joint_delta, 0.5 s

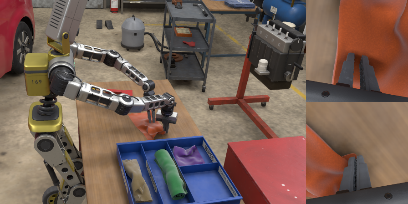R joints 68 10 -74 39 69 -75 -34, 599 -122 21, 7 7 -100, 88 -47 3, 2. L joints 75 9 -100 58 91 -55 -41, 544 -9 17, 10 -29 -95, -99 -3 -9, 11. Torso joints 434. Base. Camera 67 -1705 1130, 24 84 -49, 97 -23 7

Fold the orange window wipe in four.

R509513482504541507530498 L499499499500499500501501 T498 B500500500
